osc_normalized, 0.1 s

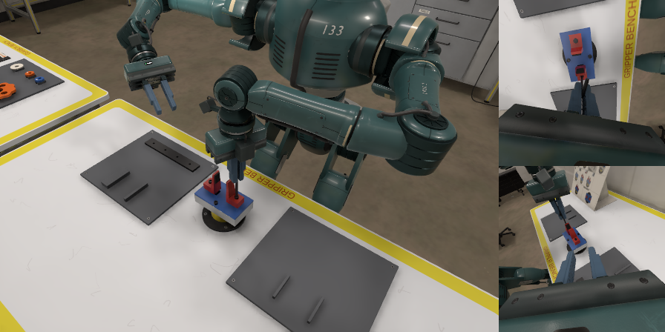R 398 -204 1021, 34 80 -50, 92 -39 0, 25. L 430 35 963, 0 0 -100, -92 39 0, 4. Base. Camera 825 345 1459, -60 -42 -68, -59 80 3

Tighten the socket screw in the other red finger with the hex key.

[0.000, 0.000, 0.000, 0.000, 0.000, 0.000, 0.54, 0.000, 0.000, -0.003, 0.000, 0.000, -0.154, 0.99, 0.000, 0.000, 0.000]
